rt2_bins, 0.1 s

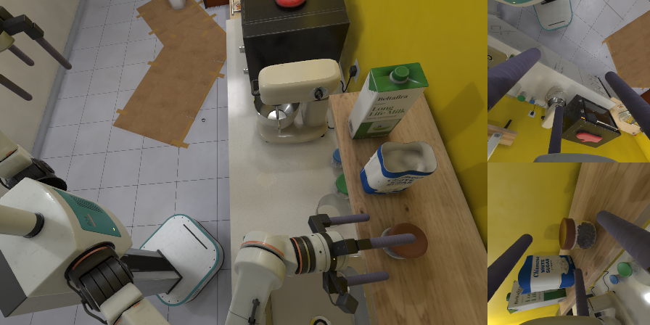R 590 -683 1471, 74 -62 -27, -66 -58 -49, 116. L 369 136 1604, 0 0 -100, 0 100 0, 116. Camera 422 -564 2013, 20 35 -91, 67 -73 -13

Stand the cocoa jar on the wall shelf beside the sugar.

0 115 138 130 128 128 128 0 128 128 128 128 128 128 0
